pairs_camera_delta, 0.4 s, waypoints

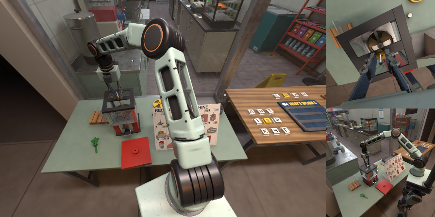R -273 -78 745, 0 66 75, 100 -5 4, 25. Base. Camera 824, 0 -66 -75

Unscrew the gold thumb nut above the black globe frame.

position x=+0 y=-2 z=+1 rotation rx=+0.2 ry=-16.0 rz=-18.3 grip=-25 | base forward=+0 left=+0 turn_left=+0.0
